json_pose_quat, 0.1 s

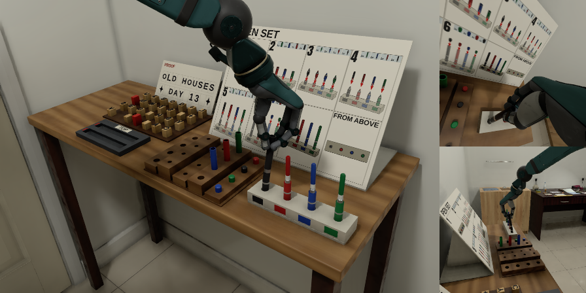R 676 -201 925, -18 1 -98, 95 -26 -17, 0, tips 14 34 124, 24 53 125, 6 47 122. Camera 322 -692 1257, 39 78 -48, 88 -48 -7
{"arm": {"position": [0.676, -0.201, 0.925], "rotation": [0.057, -0.790, -0.607, 0.068], "gripper": 0.000, "thumb": [0.014, 0.034, 0.124], "index": [0.024, 0.053, 0.125], "middle": [0.006, 0.047, 0.122]}}

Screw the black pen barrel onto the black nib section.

{"arm": {"position": [0.678, -0.206, 0.921], "rotation": [0.063, -0.810, -0.580, 0.053], "thumb": [0.018, 0.061, 0.113], "index": [0.021, 0.043, 0.120], "middle": [0.006, 0.047, 0.123]}}
